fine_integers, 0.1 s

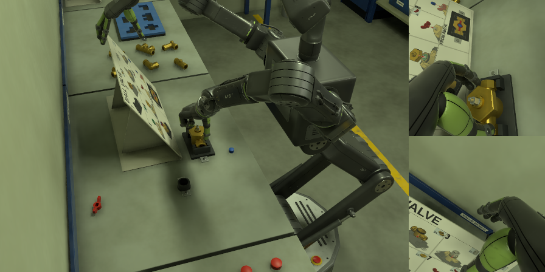R 560 -185 333, 0 0 -100, 100 0 0, 96, tips 15 -12 123, 21 106 124, 4 106 125, -13 107 122, -28 104 102. L 376 -4 63, -1 0 -100, -40 92 0, 66, tips 15 -6 124, 24 -87 126, 6 -87 125, -10 -40 66, -21 -39 60. Base. Camera 630 980 928, -20 -73 -66, -96 28 -1
56012,-18493,33328,-22197,-22210,33,9600,1498,-1198,12308,2110,10565,12424,396,10618,12530,-1253,10668,12163,-2814,10436,10223,37647,-427,6304,6409,-30682,0,6579,1493,-625,12424,2384,-8703,12555,621,-8706,12536,-1027,-3983,6626,-2108,-3880,5969,0,0,0

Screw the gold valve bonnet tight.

55939,-18693,33347,-22206,-22210,2,9600,1493,-1193,12310,2112,10562,12425,393,10616,12531,-1256,10666,12164,-2816,10434,10224,37660,-434,6429,9970,-29714,-5,6558,1501,-576,12428,2383,-8718,12554,624,-8673,12534,-1041,-3996,6637,-2068,-3875,5969,1,8,5
